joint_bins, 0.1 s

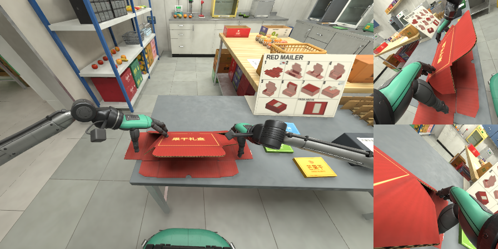R joints 74 67 -84 125 34 -63 69, 490 -200 15, 4 -1 -100, 100 3 4, 96, tips 14 -14 121, 21 106 124, 4 107 125, -12 107 122, -28 103 103. L joints 42 66 -38 122 90 -57 -15, 436 143 83, -6 -19 -98, -54 84 -12, 96, tips 15 12 123, 21 -105 124, 4 -107 125, -12 -107 122, -29 -104 102. Torso joints 195. Base. Head 2 36. Camera 164 3 462, 69 2 -72, 3 -100 0

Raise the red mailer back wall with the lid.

128 128 128 128 128 128 128 239 128 128 128 128 128 128 128 128 128 128 128 128 128 128 128 130 125 129 123 133 127 136 255 128 128 128 128 128 128 128 128 128 128 128 128 128 128 128 128 128 128 128 128 128
